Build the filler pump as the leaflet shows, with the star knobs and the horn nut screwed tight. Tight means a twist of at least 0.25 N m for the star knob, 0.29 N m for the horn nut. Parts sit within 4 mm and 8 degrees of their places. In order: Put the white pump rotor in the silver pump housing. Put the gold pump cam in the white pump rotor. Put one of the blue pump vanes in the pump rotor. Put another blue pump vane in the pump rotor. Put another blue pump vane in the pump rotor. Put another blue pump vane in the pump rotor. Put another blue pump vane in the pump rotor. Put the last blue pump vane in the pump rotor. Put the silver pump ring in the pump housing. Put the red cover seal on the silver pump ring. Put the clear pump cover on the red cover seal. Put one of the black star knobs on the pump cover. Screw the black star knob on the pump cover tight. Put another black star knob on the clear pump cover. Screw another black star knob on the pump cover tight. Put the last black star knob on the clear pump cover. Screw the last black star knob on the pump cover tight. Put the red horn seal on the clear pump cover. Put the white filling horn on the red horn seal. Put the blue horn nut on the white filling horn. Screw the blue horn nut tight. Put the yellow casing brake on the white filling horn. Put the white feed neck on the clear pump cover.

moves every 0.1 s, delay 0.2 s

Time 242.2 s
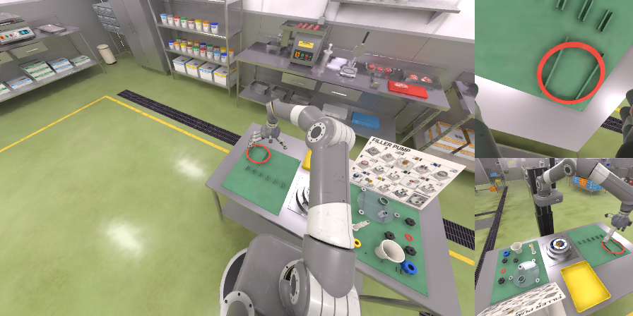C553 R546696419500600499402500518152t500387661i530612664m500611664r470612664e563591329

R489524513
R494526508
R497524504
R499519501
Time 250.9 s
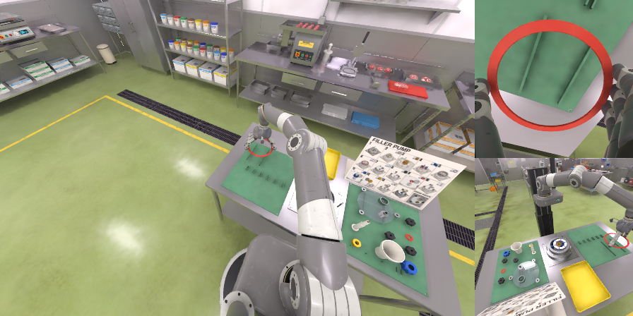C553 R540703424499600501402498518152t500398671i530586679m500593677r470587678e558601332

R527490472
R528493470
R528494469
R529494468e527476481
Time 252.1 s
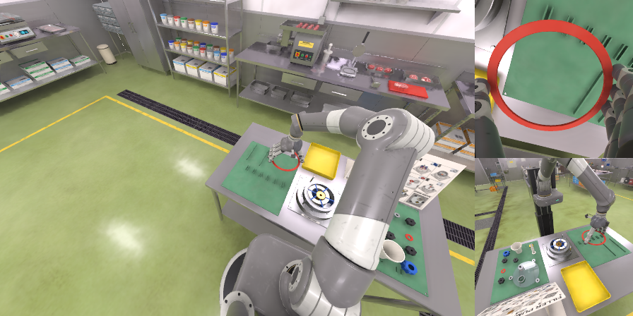C553 R575693386498600501402498518152t500398671i530586679m500592677r470587678e587565306

R527497469
R527499469498500500500
R527500468
R528501469
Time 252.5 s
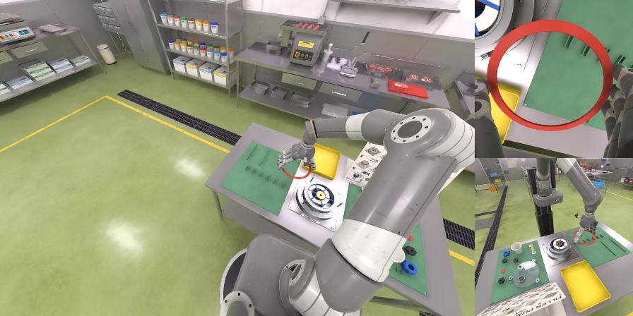C553 R587692372498600500402498518152t500398671i530586679m500592677r470587678e593559296

R529500469
R529499469499501500500
R528499469e512493479
R527500469499500499500
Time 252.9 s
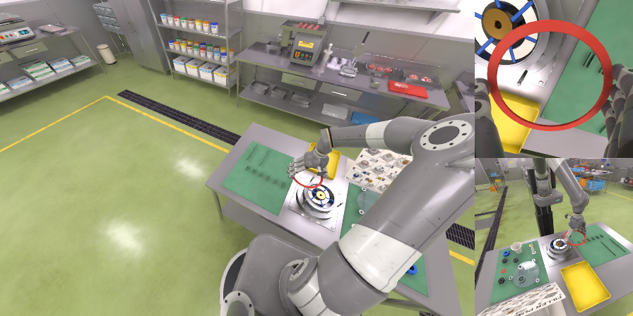C553 R599692358498600500402499518152t500398671i530586679m500592677r470587678e597555286

R526500468t500509505m500498501r500491503
R526501469498500500500
R523507474
R519515479
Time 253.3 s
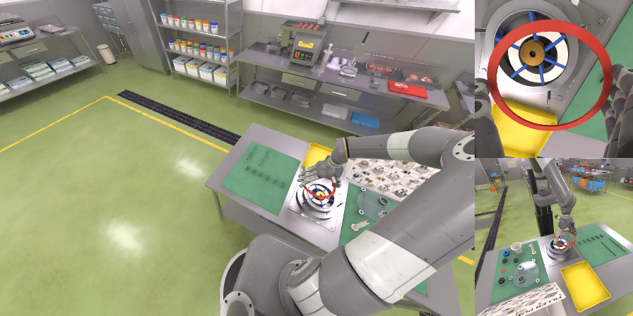C553 R611692344499600498402499518152t500398671i530586679m500592677r470586679e601552277

R511526487
R504532495
R500526499
R499515500
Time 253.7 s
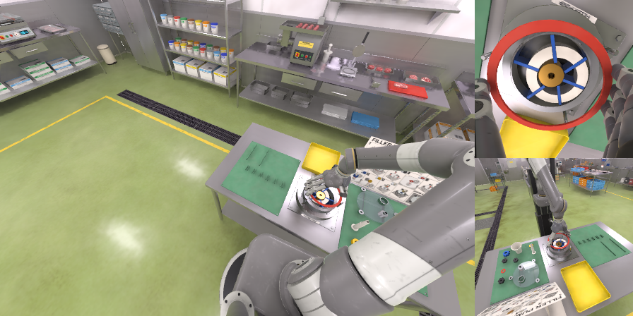C553 R617703338498600497402499518152t500398671i530586679m500592677r470586679e606557278

R500507499
R500504500
hold
hold
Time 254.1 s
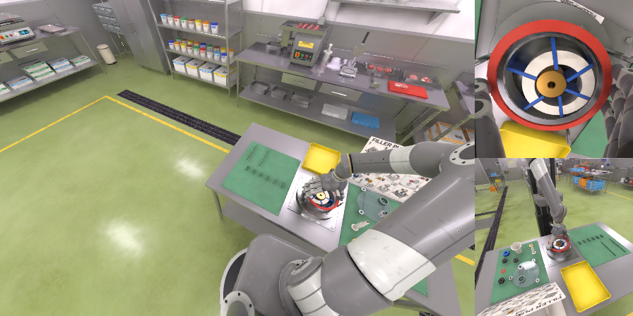C553 R617707337499600497402499518152t500398671i530586679m500592677r470586679e607559280

hold
Rt500510504i500493502m500499500
hold
hold
R500500500
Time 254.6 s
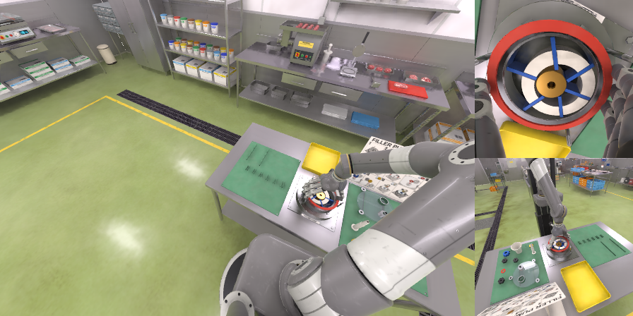C553 R617707337499600497402499518152t500398671i530586679m500592677r470586679e607559280

R500500500501500500500
R501501500
R501501500501500501500
R500501501
